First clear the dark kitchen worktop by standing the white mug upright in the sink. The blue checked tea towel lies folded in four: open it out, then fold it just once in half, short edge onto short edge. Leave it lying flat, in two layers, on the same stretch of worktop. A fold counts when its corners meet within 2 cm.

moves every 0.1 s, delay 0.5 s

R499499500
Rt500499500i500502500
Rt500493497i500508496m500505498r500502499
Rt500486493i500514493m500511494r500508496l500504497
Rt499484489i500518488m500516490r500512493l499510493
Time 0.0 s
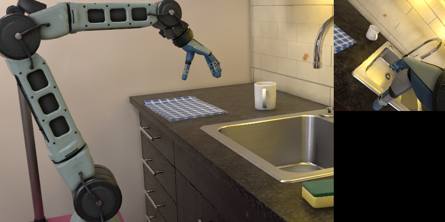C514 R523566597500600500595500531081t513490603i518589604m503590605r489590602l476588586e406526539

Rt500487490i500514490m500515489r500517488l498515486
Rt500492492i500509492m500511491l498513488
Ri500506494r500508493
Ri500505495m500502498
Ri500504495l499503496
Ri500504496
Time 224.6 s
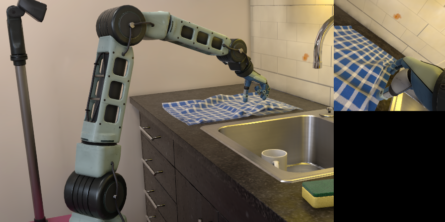C514 R579598657498599513592497539054t513505605i520572605m506572605r492534556l482533550e473527581

R518514506t500500499i500501500m500501500r500500501
R509508502t500501500i500501500m500501500
Rm500501500
hold
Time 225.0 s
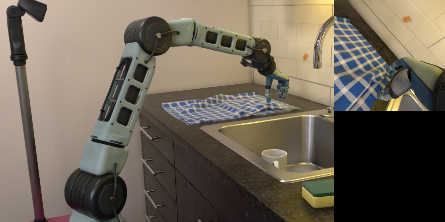C514 R598601664501600502583498555043t513510605i520566605m505566605r492534555l482533549e490537591

R498499500
hold
R499499500
R499500500
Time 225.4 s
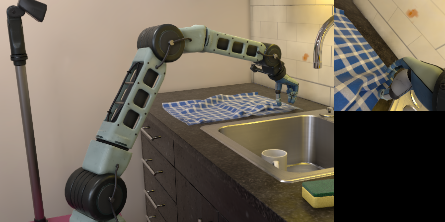C514 R604605665502600501583498556047t513510605i520569605m506569605r492534556l482533550e495540593

R499507500
R499513500
R499513499
R499509499
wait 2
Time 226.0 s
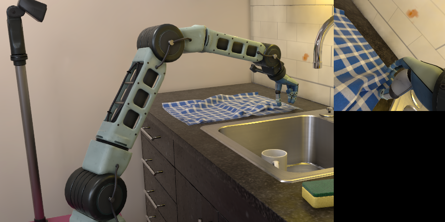C514 R603606665502600501583498556047t513510605i520569605m506569605r492534556l482533550e495540593

R501502499500503500500t500497499i500502500m500502500
R502502499500506500500t500495499i500504500m500505500
R502502500500507499500t499495499i500504500
R502501499501507499500t500495500i500504500m500506500
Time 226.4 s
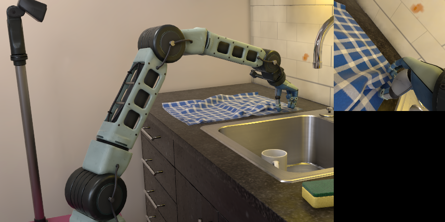C514 R603610665502600501583498556047t513510605i520569605m506569605r492534556l482533550e496541594

R502501499501507500500t500494500i500505500m499507500
R503501498500506500500t501494500i500505499m499506500
R502501499499506500500t501492500i500505500m499507500
R502501498500506500500t501492500i500504500m500506500
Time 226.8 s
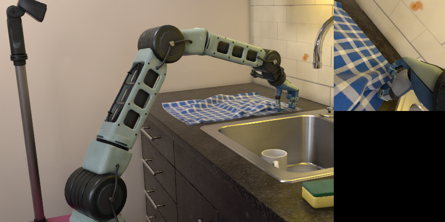C514 R604611665502600501586498551052t513507604i520571605m506571605r492534556l482533550e495541596

R502501499500505500500t501492500m500507500
R502501498500505500500i500502500
hold
Rt501498500i500499500m500501500
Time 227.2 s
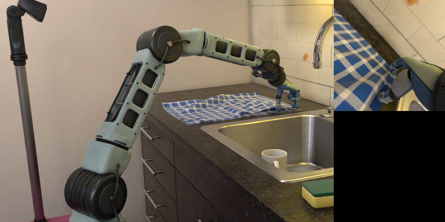C514 R605611665502600501590498544061t512503604i520576605m505577605r492534556l482533550e494542599

R499498499t500506501i500496501m500496501r500500499l500500499
R499494499t500513501i500494500m500492500r500500497l500500498
R499487499t500518501i500492501m500490500l501500498
R499481500i500494500r500500497l501500498
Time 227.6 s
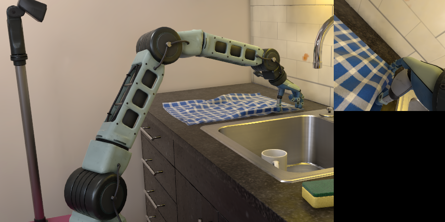C514 R607611665502600501593498537072t512497604i520580605m505583605r492534556l482533550e493544602

R499485500t500491499i500506500m500503501r500500502l500500501
Rm500506500r500500502
Ri500507499m500505500
Rr500500501
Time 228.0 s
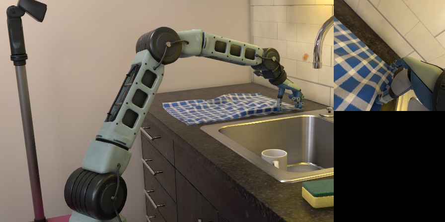C514 R607609665502600501593498536059t513505606i520575606m505578605r492534554l482533549e493543601

R499497499500499500500t500502500i500498500m500497500
R494491499500492500500i500499500m500498500
R489485499500485500500t500512501i500494501m500494500r500501498l500501499
R487486498500483500500t500505500i500496500r500500501l500500501
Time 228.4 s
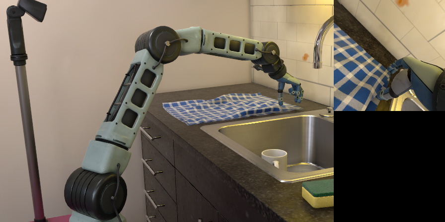C514 R606605665502600501593498536065t513502605i520579606m505579605r492534554l482533549e493543601

R487490498500483500500t500501499m500495500r500500501l500500501
R488494498500482500500t500499499i500498499m500495500
R488497498500481500500t500502500i500496500m500496500e505495483
R488499498501482500500t500503500i500495500m500497500
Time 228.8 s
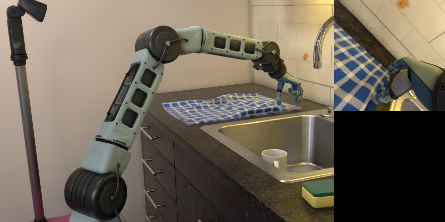C514 R605603665502600501590498544063t513502605i520578605m505578605r492533555l482533550e493540596

R488499498501482500500t500511499i500495500m500495499r500500499l500500499
R488499497500482500500t500502500i500498500m500499500r499500500
R488499498500482500500t500499500
R488499498501482500500i500501500
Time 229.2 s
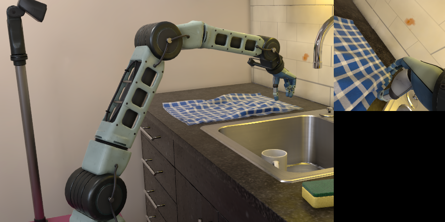C514 R600599664502600501575498566053t513506605i520573605m505571605r492534556l482533550e494537588

R488499498501482501500m500501500l501500500
R488499498500482501500r501500500
R488499498500482500500
R488499498500482500500
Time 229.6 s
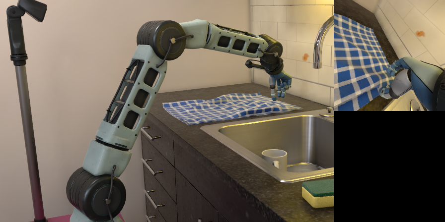C514 R595599663502600502554497584043t513512604i520568605m505568605r491534555l482533550e497536580

R488499497500482500500
R487500497500482500500
R488499498500483500500
R488500498500482501500
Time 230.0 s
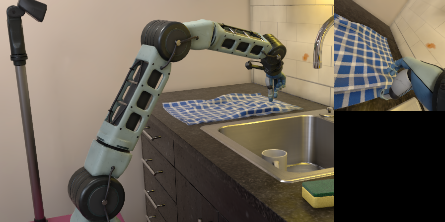C514 R590599663501600503528497596047t513510605i520569605m505569605r492534555l482533550e501537576

R488500498501482501500
R489501498501482500500
R490504499500484500500
R492515499500491500500
